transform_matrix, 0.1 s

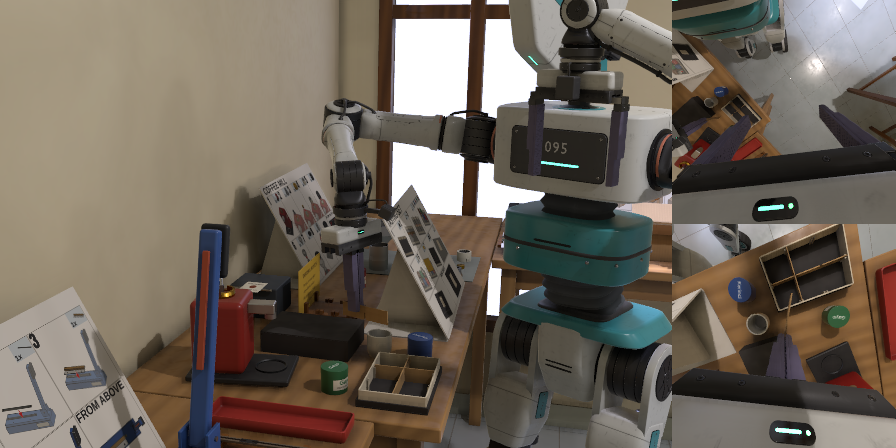R 430 -261 926, -3 6 -100, 100 3 -2, 1. L 345 142 1232, 0 0 -100, 0 100 0, 128. Base. Camera 1550 780 1457, -69 -68 -23, -70 71 1
right matrix: -0.026 0.999 -0.026 0.430 0.998 0.028 0.061 -0.261 0.062 -0.025 -0.998 0.926; gripper: 0.001
left matrix: -1.000 -0.001 0.000 0.345 -0.001 1.000 0.000 0.142 0.000 0.000 -1.000 1.232; gripper: 0.128
base: 0.000 0.000 0.000

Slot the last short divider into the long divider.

right matrix: -0.199 0.979 -0.032 0.451 0.977 0.201 0.073 -0.212 0.077 -0.017 -0.997 0.916; gripper: 0.000
left matrix: -1.000 -0.001 0.000 0.345 -0.001 1.000 -0.001 0.142 0.000 -0.001 -1.000 1.232
